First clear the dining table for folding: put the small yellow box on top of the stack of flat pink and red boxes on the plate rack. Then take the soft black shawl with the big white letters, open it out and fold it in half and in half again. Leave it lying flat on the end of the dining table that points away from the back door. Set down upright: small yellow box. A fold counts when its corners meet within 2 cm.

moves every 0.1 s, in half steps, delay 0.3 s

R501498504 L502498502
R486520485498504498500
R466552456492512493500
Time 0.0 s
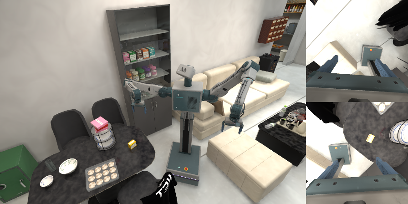C534 R454734548500600500404500529110e422693631 L638735465500600500404500529110e681629527

R449580437490516492500
R444590439490518492500e483600471
R444592449492518493500
R445602457492520493500e493552487
R441616466493522495500e499532496 Le498500500
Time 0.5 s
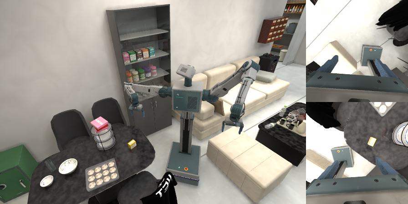C534 R448744540504600496407505535110e420701628 L638735465500600500404500529110e681629527

R442622478496522499500e500514502 L505498505e498500498
R444622490498520498500e503510503
R445624502500520500500e506534507
R443632512500520502500e508576510
R446638524503520503500e514606519
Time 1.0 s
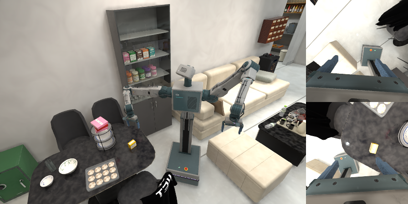C534 R435768532507599491413510549110e419713626 L638735465500600500404500529110e681630527

R451640537505520505500
R456642551507520505500
R462638562508520507500
R466634571510518506500
R470630578510516508500
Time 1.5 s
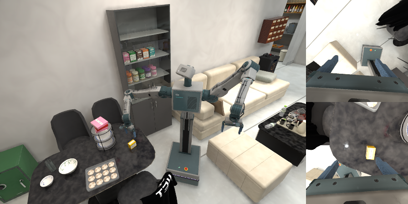C534 R423798535505600493421509561110e421728629 L638735465500600500404500529110e681629527

R477608571510512506500
R488566548
hold
hold
hold
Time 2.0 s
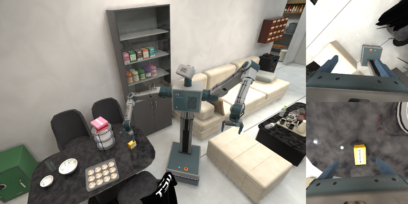C534 R416827550500600499429501571110e427743635 L638735465500600500404500529110e681629527

hold
hold
hold
R502494502
R502492502
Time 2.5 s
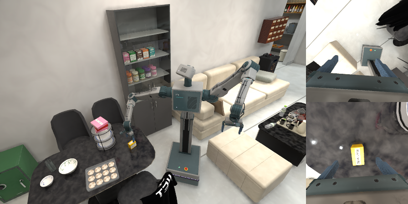C534 R416828551500600500430500571110e428744637 L638735465500600500404500529110e681629527

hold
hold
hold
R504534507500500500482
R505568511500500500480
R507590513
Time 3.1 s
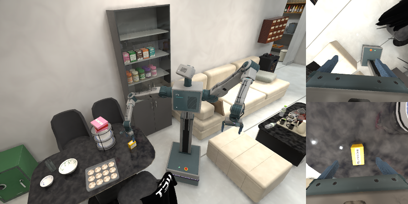C534 R416828551500600500430500571110e427743636 L638735465500600500404500529110e681629527

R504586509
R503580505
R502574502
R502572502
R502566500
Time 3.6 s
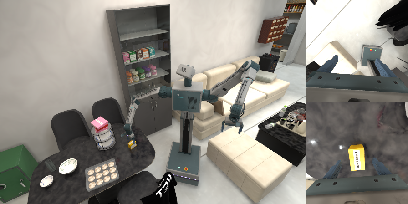C534 R417841553500600500430501571090e435760638 L638735465500600500404500529110e681629527

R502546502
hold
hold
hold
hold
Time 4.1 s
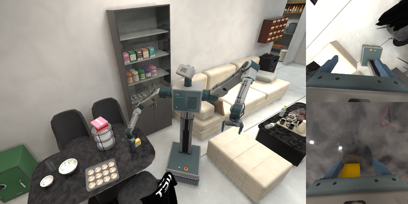C534 R417856553500600500430500571090e446776635 L638735465500600500404500529110e681629527

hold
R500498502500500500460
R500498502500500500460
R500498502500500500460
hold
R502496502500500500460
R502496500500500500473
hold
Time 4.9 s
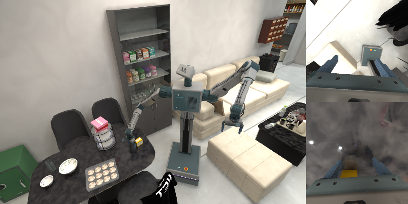C534 R417857553500600500430500571084e446776635 L638735465500600500404500529110e681629527

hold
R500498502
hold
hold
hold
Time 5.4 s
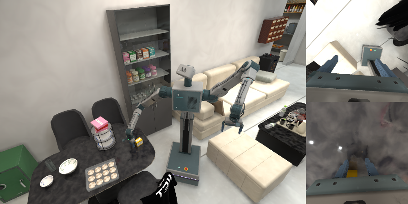C534 R417857553500600500430500571037e446776634 L638735465500600500404500529110e681629527

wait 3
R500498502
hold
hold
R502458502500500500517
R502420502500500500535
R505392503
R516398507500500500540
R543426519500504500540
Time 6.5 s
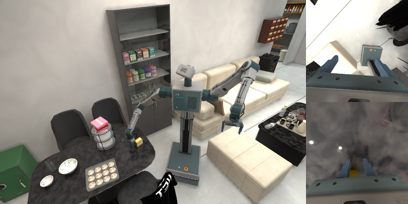C534 R417856553500600500430500571035e445775635 L638735465500600500404500529110e681629527

R572456531500506500540
R595482541500508500528
R599492542500508500500
R572496531500506498500
hold
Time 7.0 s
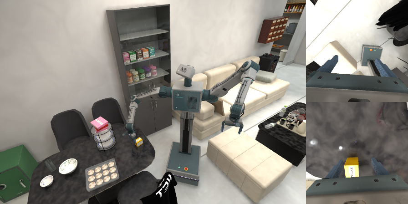C534 R422838555499600500431500572090e433753640 L638735465500600500404500529110e681629527

hold
hold
R500498500
R500502502500500500497
R500522502
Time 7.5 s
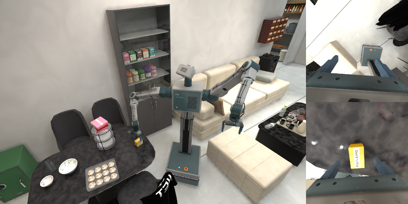C534 R436837561500600500434500575100e431746644 L638735465500600500404500529110e681629527

R500548502
R502566500500502500497
R500574500500502500494
R500574500
R500570500
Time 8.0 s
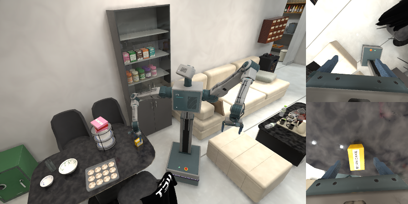C534 R435841561500600500434500575097e435752645 L638735465500600500404500529110e681629527

R502548500
hold
hold
hold
R500496502500500502460
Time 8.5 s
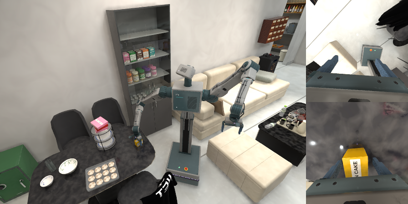C534 R435857561501600500434500575091e449773645 L638735465500600500404500529110e681629527

R500498502500500502460
R500498502500500500460
hold
R500496500500500500460
R502496502500500500479
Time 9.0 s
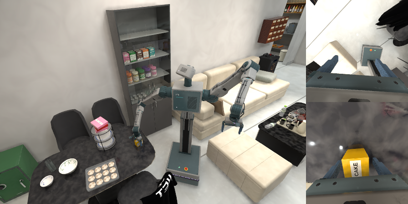C534 R435857561500600500434500575089e450774645 L638735465500600500404500529110e681629527

hold
R502498502
hold
hold
hold
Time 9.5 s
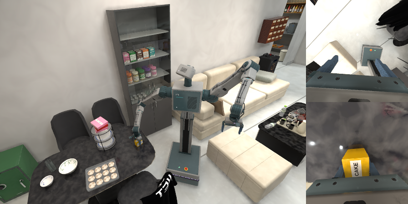C534 R435857561500600500434500575049e450774645 L638735465500600500404500529110e681629527

hold
R498454500
R495410495
R483382479498502502500
R471386463498504502500
R455398444499506504500
R444404430499508504500
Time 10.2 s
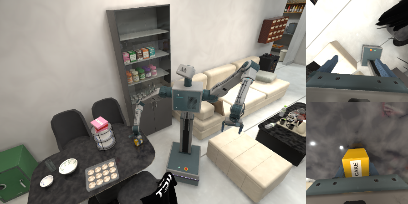C534 R434851560500600500434500575049e445767646 L638735465500600500404500529110e681629527

R438410424497510505500
R437410426497510505500
R432410435497510507500
R430408444497508507500
R425406455497508507500
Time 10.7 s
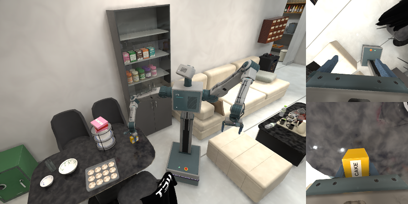C534 R425829548497600499438499579049e432754637 L638735465500600500404500529110e681629527

R423404468497508507500
R418400481497508507500
R416400492497506505500
R414398500497506505500
R413398507497506505500
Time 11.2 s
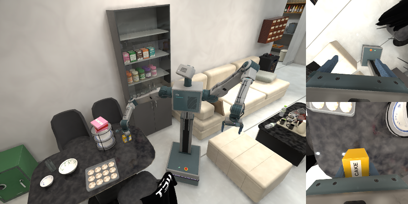C534 R409810536493600498444498583049e428753626 L638735465500600500404500529110e681629527

R412396509497506507500
R411398507499506504500
R411398507499508504500
R412402509499508504500
R412408517497508507500
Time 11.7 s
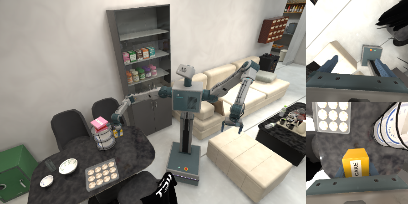C534 R390788535490599496448498585049e422738624 L638735465500600500404500529110e681629527

R412420528
R413438544500504502500
R415456560501502496500
R416476576502502491500
R415490590504500489500
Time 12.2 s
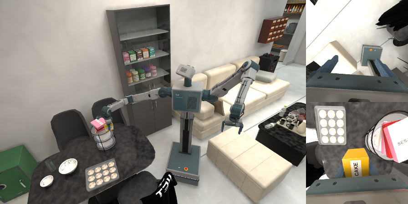C534 R369768537487599495452498588049e420736616 L638735464500600500404500529110e681629527

R415498599506500489500
R416502600506500490500
R421502595504500491500
R426504590504500491500
R447502567505500493500
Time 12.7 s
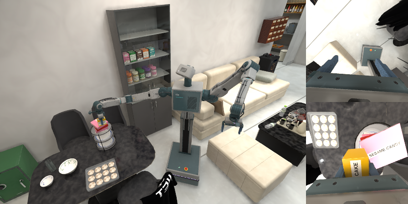C534 R352763551492600496453500588049e419734612 L638735465500600500404500529110e681629527

R474502539
R495498513
hold
hold
hold
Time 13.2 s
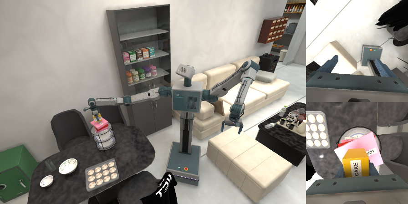C534 R335764569500600499453501588049e417731601 L638735465500600500404500529110e681630527

hold
hold
R504496501
hold
R507496503
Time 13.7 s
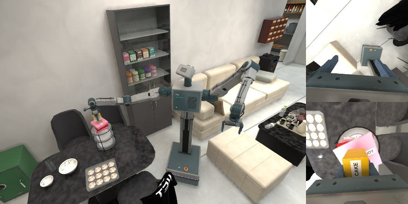C534 R335764570500600500453500588049e417731601 L638735465500600500404500529110e681630527

hold
hold
hold
R505510505
R508526508
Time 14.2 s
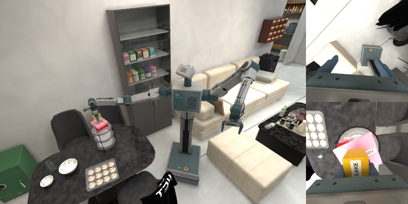C534 R335764570500600500453500588049e417731602 L638735465500600500404500529110e681630527

R511538512
R511538514
R508526510
hold
hold
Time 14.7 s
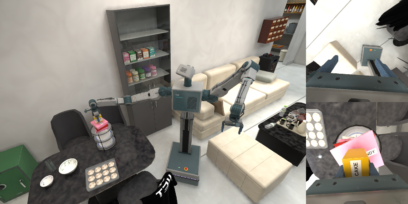C534 R336769571500600500453500588049e418732605 L638735465500600500404500529110e681630527

hold
hold
R504500501500500500540
R504500501500500500540
R504500501500500500540
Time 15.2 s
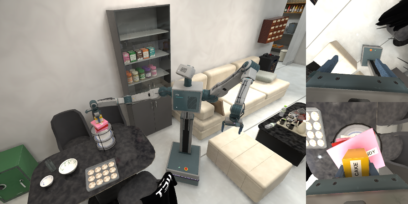C534 R336772572500600500453500588049e418733608 L638735465500600500404500529110e681630527

R504500501500500500540
R502496502
hold
hold
hold
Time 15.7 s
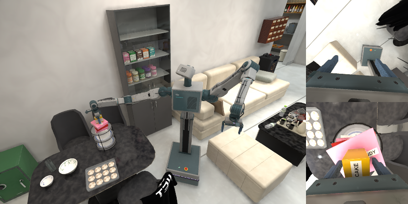C534 R336772572500600500453500588089e418733608 L638735465500600500404500529110e681630527

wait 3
R504452501500500502500
R504406501499500504500
R506374499497500507500
R514378491497500507495
R534408468495498507500
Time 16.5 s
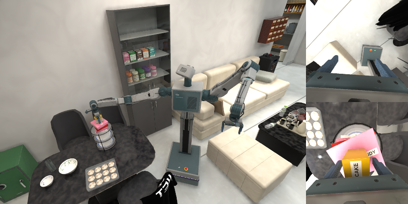C534 R336771572500600500453500588090e418733607 L638735465500600500404500529110e681630527

R555444441496496509490
R574476418494494511500
R586494405492492512485
R593502402492492510500
R595504401490492510495
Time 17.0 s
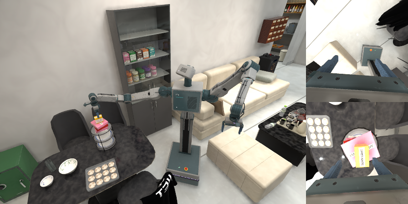C534 R340749566494600497452500588090e417728608 L638735465500600500404500529110e681630527

R595508401490492510500
R593516404490490510500
R592528406490484508500
R591536410490478508500
R591544412489474506500
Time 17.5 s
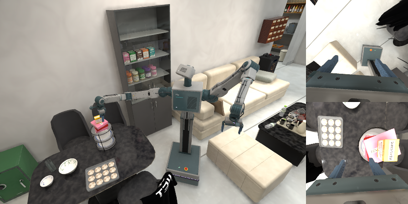C534 R359749546485599492448499585070e418727618 L638735465500600500404500529110e681629527

R592550416487472507496
R593556418487470507500
R591558419488470509495
R593558418487470507500
R591558419490470508500
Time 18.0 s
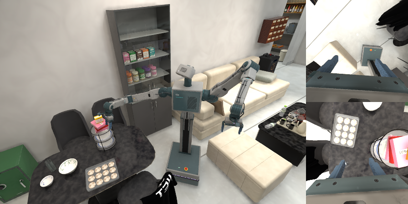C534 R378757526481596482435501576070e419736614 L638735465500600500404500529110e681629527

R591558419490470508500
R591558419490470508497
R591558419487470507500
R593558420487470507500
R591560421488470509500
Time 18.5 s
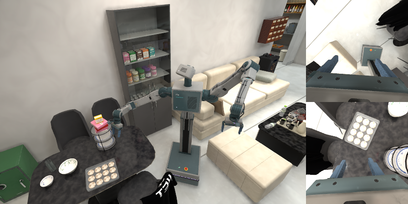C534 R398770508480593470419502559065e425755606 L638735465500600500404500529110e681629527

R591562423490470508500
R590564423490470508500
R590564423489472506496
R590566425491472504500
R588568425492472502495
